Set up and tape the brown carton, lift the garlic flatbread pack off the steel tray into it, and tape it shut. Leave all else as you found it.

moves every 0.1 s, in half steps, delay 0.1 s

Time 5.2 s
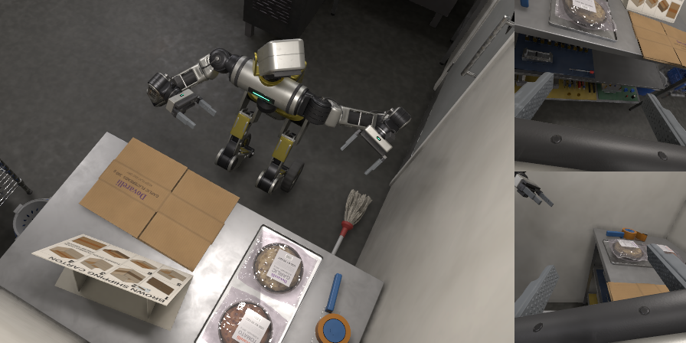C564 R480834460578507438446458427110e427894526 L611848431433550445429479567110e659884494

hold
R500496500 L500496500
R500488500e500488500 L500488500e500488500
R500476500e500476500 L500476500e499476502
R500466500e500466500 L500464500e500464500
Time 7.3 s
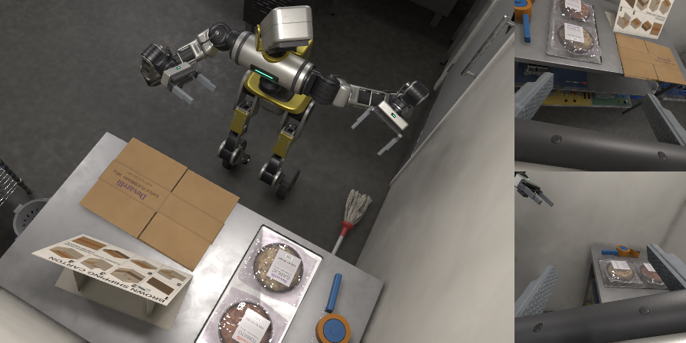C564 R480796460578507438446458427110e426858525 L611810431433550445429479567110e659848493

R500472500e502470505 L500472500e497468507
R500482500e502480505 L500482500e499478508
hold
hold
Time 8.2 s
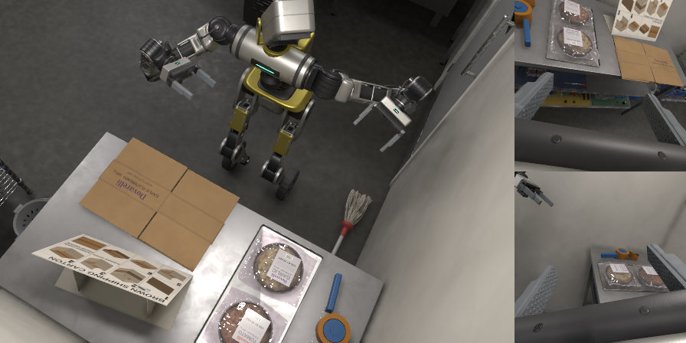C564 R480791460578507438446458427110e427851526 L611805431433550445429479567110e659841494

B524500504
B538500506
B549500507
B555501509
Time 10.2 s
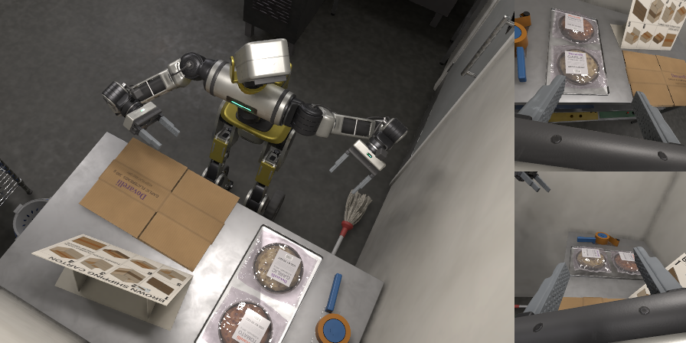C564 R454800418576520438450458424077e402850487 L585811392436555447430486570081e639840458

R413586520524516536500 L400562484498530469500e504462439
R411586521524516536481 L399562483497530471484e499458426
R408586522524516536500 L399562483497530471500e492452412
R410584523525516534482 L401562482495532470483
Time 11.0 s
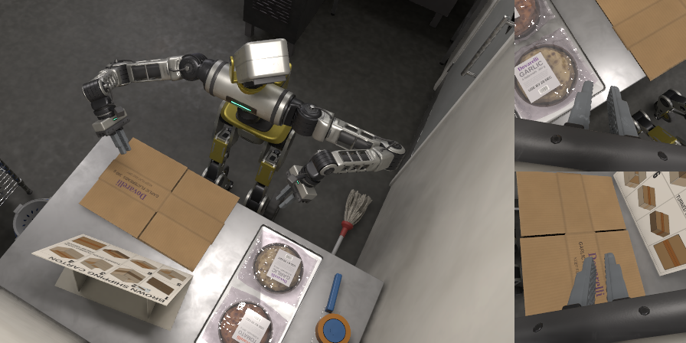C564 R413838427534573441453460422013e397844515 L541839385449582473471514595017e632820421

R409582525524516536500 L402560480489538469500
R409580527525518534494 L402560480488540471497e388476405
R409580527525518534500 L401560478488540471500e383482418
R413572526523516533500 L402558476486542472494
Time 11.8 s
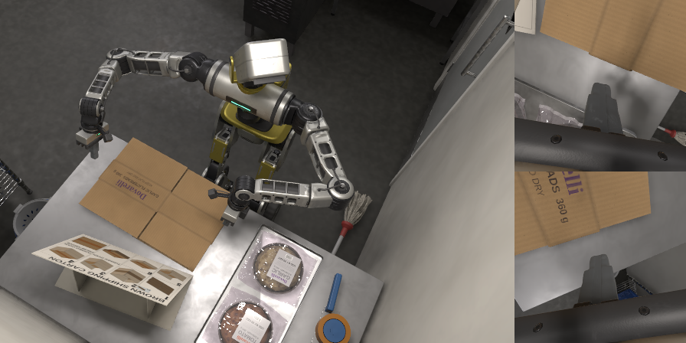C564 R381866436488592464454463420000e397840524 L498865375477595481540527588000e583813384

hold
hold
R501532503500502500500 L501532498
R502562505e509512521 L504562495500502500500
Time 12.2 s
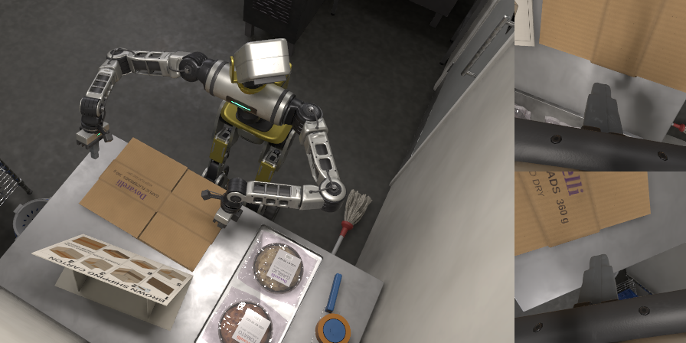C564 R381866436488592464454463420000e397840523 L496866375478596481543527586000e580814383

R504572506500502500500 L507572494
R505568504 L504568495498502499500
R505560504500502500500 L503560497
R503548503 L503548497
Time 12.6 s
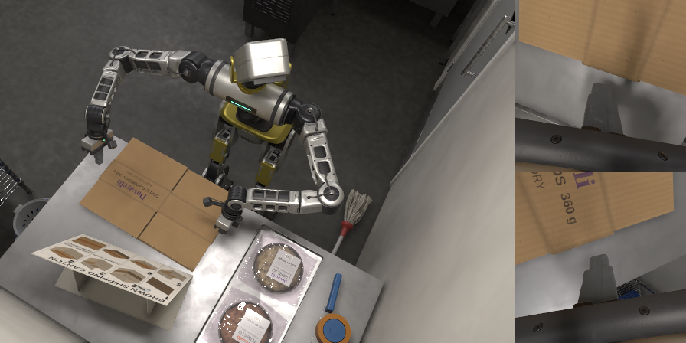C564 R382880437488592464453463420000e399842528 L497881374478596481544527585000e580820383

R501536503 L503536499
R502530501 L500528500
R502526501 L500526500e500508500
R500524500 L500524500e500506500
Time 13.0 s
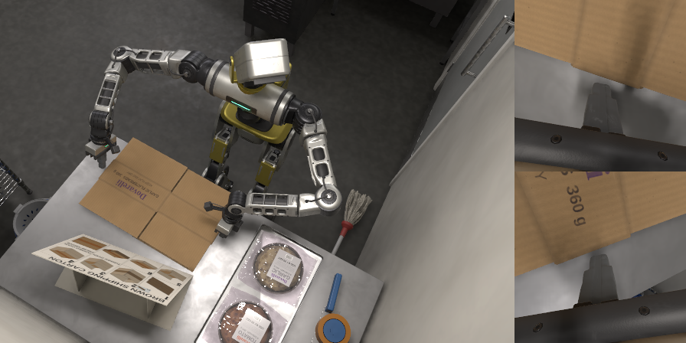C564 R382889438487592464452463421000e400844529 L497890374478596481545527585000e580825383

R500516500 L500516500e498500499
Le500506500
hold
hold
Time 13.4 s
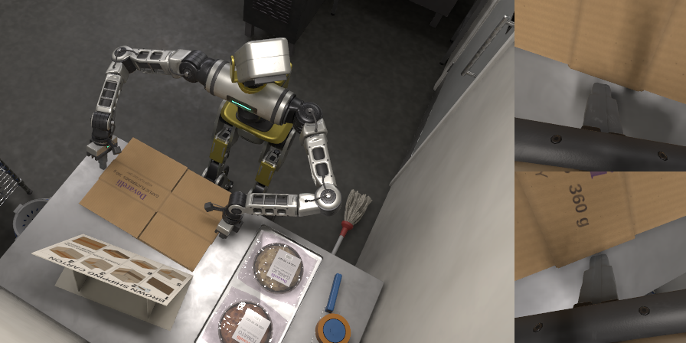C564 R383891438487592463452461421000e400844529 L497891373477595480544529585000e580825383

R503510497 L494510504
R506504496 L489504506
R512502492 L485500509
R515498491 L486498507
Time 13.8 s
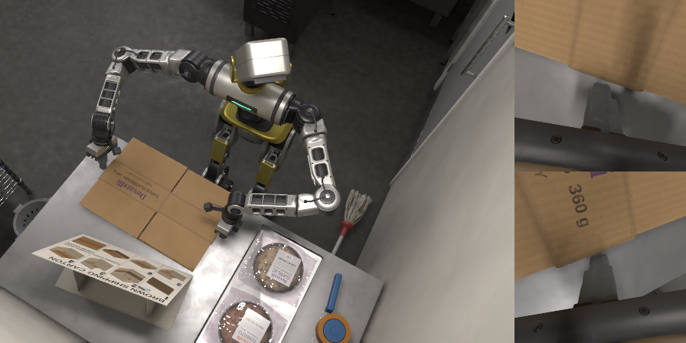C564 R383891438486592464452462421000e400844529 L497891374479596480544528585000e579825383

R514486493
R512472492 L497498501501502503500
R515456491498500499500
R515446489496500500500
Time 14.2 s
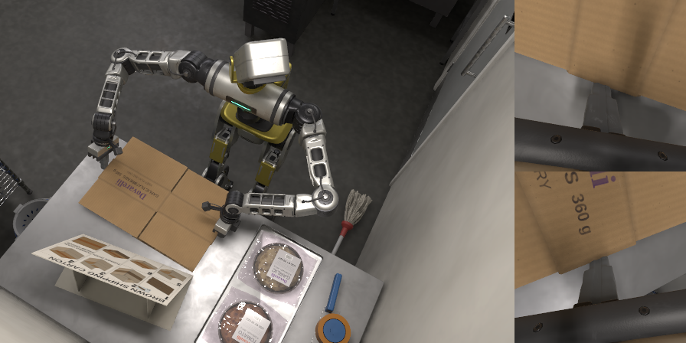C564 R384888437486593465452463421000e400844528 L496891374479596480545527585000e578825383

R521436487493498501500
R528430486491498501500
R539426480491498501500 L491498505
R548426474492498499500 L489498506502502505500
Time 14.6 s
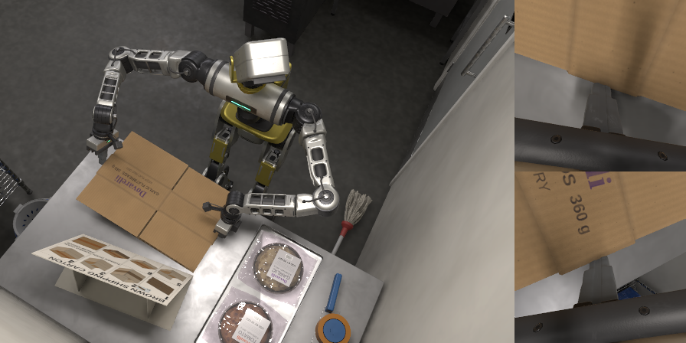C564 R386874436483591462452459422000e399841527 L496891374480596480545527585000e579825383

R554430471492496499500 L489498506506502511500
R554434469491498501500 L491498505510502517500
R562442465491498501500 L493498506514502523500
R566446463490498502500 L493496506516502529500
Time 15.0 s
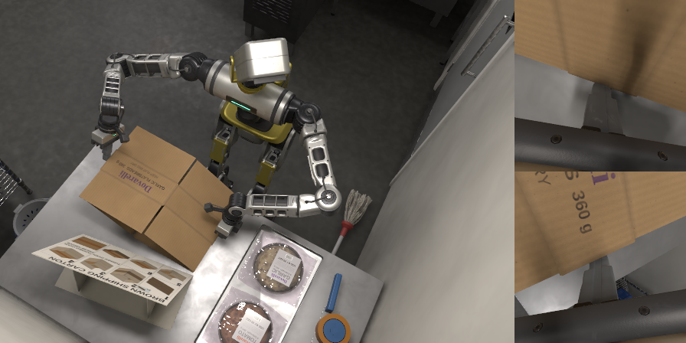C564 R395858431481588457453453425000e397842518 L496891374474595483543527586000e581825383

R566452463492498503500e495500429 L494496504517502531500
R568458461496498500500e495484430 L497496503519502532500
R572466459498498499500e495468430 L497496501519500532500
R577476456e496458431 L497496501516500533500
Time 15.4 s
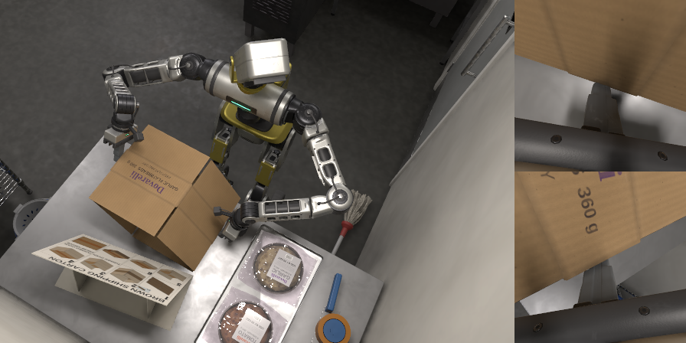C564 R408846423479585451455448428000e396841504 L496890374455589495538525589000e591829386

R577486456500500500500e501460431 L497496501517500531500
R574486459e506462433 L500496500516500529500
R568492461498498499500e510464441 L501494498509504530500
R559498464495494496500e507470462 L501490498501510533515
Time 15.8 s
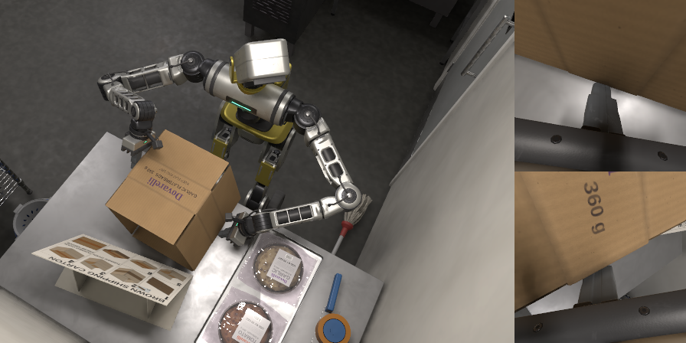C564 R425842414479585451455447428000e396832488 L496890374435576505533521592000e599833390

R538506477482480481500e493502527 L500480500486522539500e531540528
R518510488469464465500 L498468499469532548533e532560537
R506508496460454457500 L497458503465538552500e520576541
R505506498457448454500 L497452501469540554533e503572534
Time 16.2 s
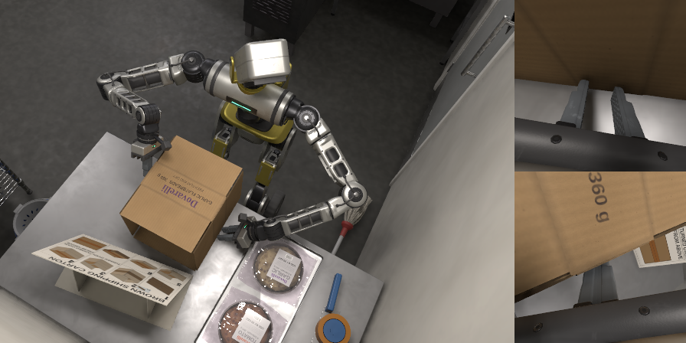C564 R434843409498580439458445428000e395832492 L496885374417554511538541583039e606842397

R504502500456450455500 L497450501480534548500e487556521
R500500500457454458500 L497448503492530540500e475540507
R498506499464460463535 L496452505499526532516
R501518498472466469500 L494460504502520527500
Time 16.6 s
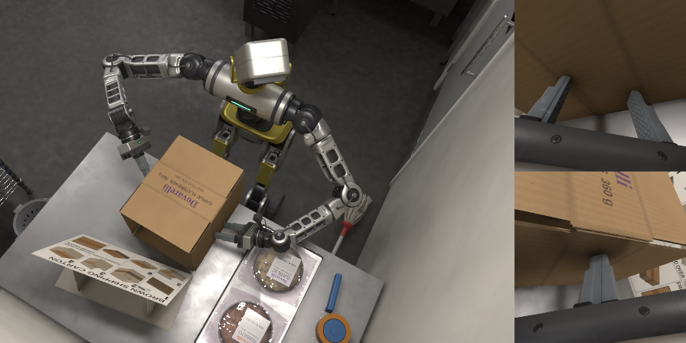C564 R435844409547550427464435433000e396838516 L495874374407525528537566565072e604855402

R503528497477470473540 L495474502501514518500
R505532498478472475540 L497488503
R507530499481474479540 L497496503
R507526499487480486540 L494500504
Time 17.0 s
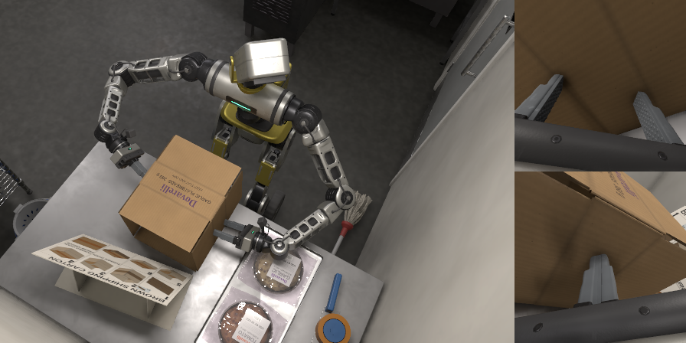C564 R435849408571523434464431437000e400851515 L495868375408512538535571561088e600858401

R510516498490486492540 L491500505
R512510497497492497540 L489500506
R513506495500498500540 L488500508
R510506496501500503517
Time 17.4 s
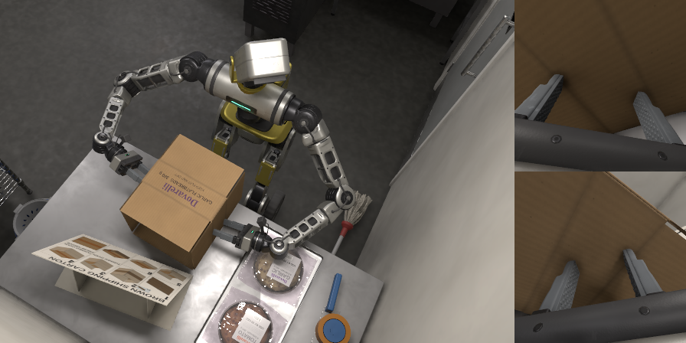C564 R436852408580511441465429439070e403857511 L494868375408512537534571562088e600858401

hold
hold
R506492492501502498500 L493488512503502499500
R504478486504500495500 L496472516507504499500
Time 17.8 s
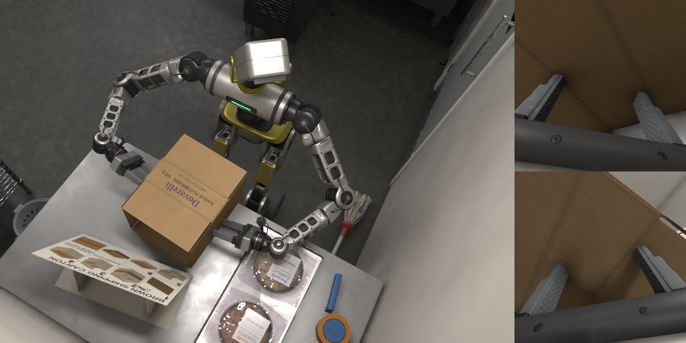C564 R436852408580512442466430438087e403857510 L494868375408512537534571562088e600858401

R501460481514498488500 L497458516518504494500
R502454475525496478500 L499452517531506487500
R503450467536494467500 L500446515546506484500
R502452460544492462500 L501440513556504485500
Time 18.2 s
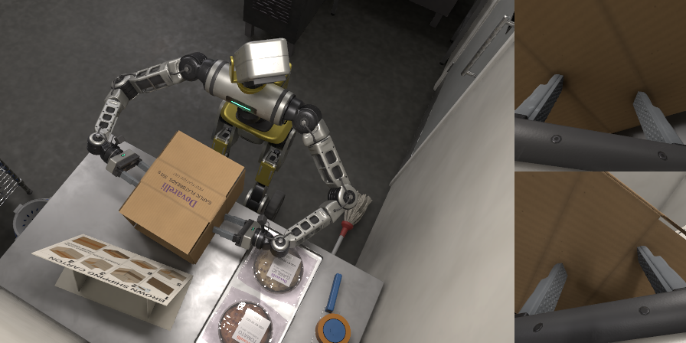C564 R435845405583511446462440429088e401855504 L495860376409511539538560571088e601855399

R503458456548492457500 L503442512563504483500
R504468454552492454500 L504448510568502483500
R505486452554494453500 L503460508570498484500e513482499
R507500453557496452500 L502472505571496486500e518484503
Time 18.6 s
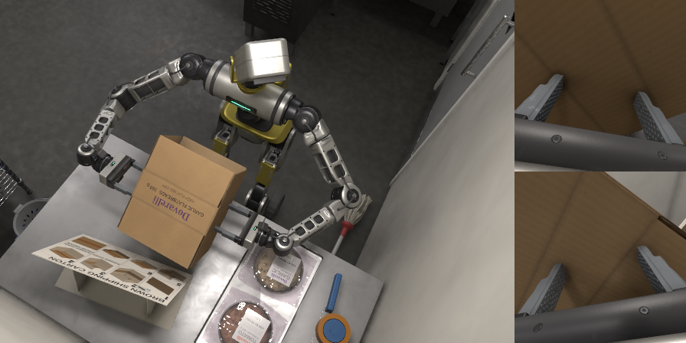C564 R433837397590503457458483411087e402851489 L497848377410502543542516589088e603850398

R507516457558500455500 L500486504571494486500e518492508
R508532460556502459500 L500498504568492487500
R508544464553502462500 L501510503563490490500
R511552470549504466500 L497520501558492492500
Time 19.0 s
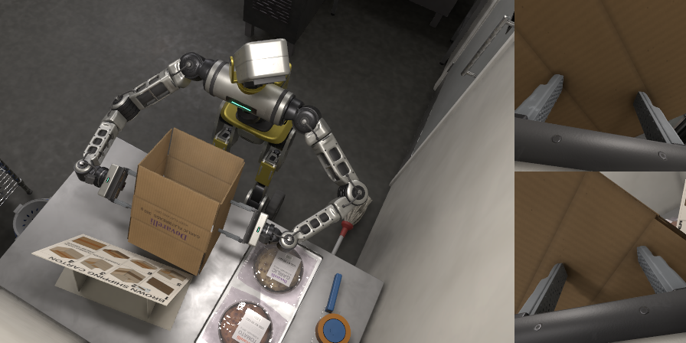C564 R432840389590490459465536414088e405852480 L499844376406491534535464587088e609847400

R509556478543506475500 L496526500549494492500
R511554485534506482500 L494528504539494495500
R511544489521504491500 L493526506524496499500
R512532492510504498500 L493522506511500500500
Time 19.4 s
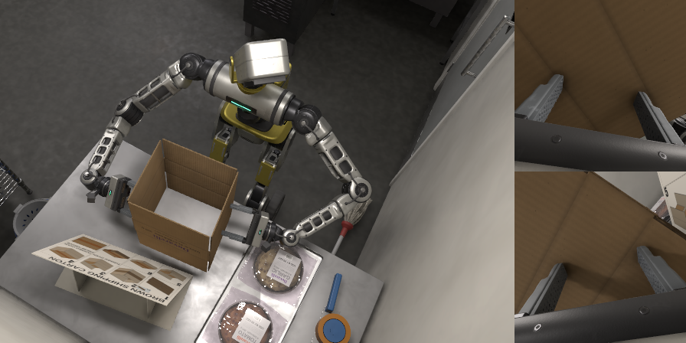C564 R432851385587484453475567430087e408857479 L500850375403487522525432569088e612848404

R511516494 L492512508
R510506496
hold
L491504507
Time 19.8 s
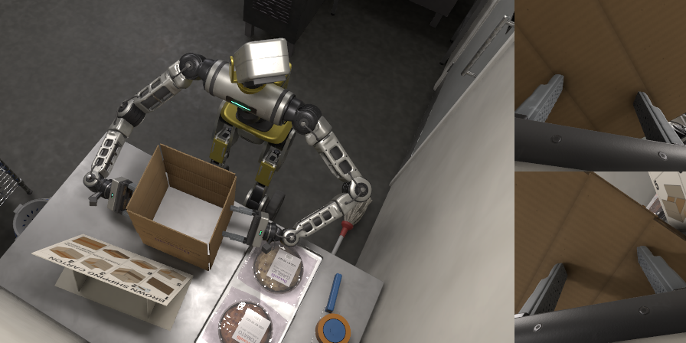C564 R432855385586483452476570433088e409858479 L500853375403486520524430567088e612849404

R513502495502500505500
R517500501502494505500 L486502498502496501500
R523498507502486505500 L482498492502488501500
R528496512502482505500 L477498488502484501500
R531496515500480504500 L476498485501482503500
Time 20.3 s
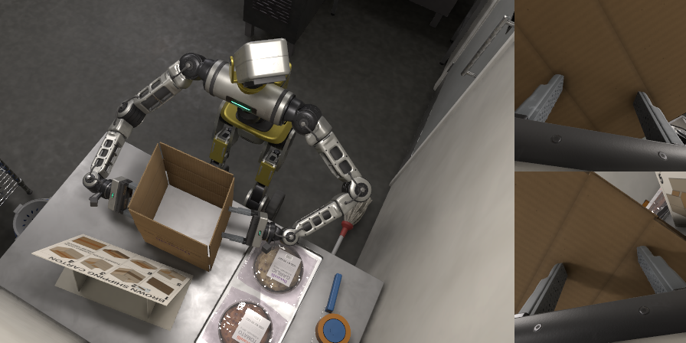C564 R433855387589483457480571432088e409858478 L499853373402486515520430568088e613850405

R531500515500478504500 L476496485501480503500
R529498514503480503500 L475496487502482501500
R524498510503484503500 L478498491501486503500
R517500505500492504500 L484498497501492503500
